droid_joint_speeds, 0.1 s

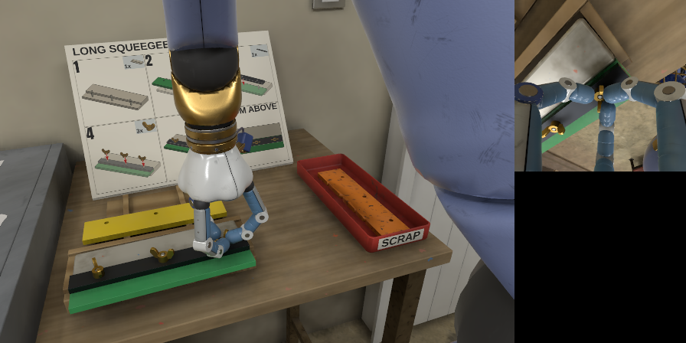R joints -33 25 -42 124 26 40 150, 428 -17 53, 0 0 -100, -100 -6 0, 12, tips 0 -16 131, 13 5 131, -5 12 130. Torso joints 531. Base. Camera 57 170 381, 74 -49 -46, -57 -82 -2

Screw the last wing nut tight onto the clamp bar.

[-0.02, -0.04, -0.02, 0.00, -0.04, 0.02, 0.00, 0.84, 0.000, -0.045, 0.005, 0.038, 0.030, 0.005, -0.067, 0.023, 0.004, 0.000, 0.000, 0.000, 0.00]
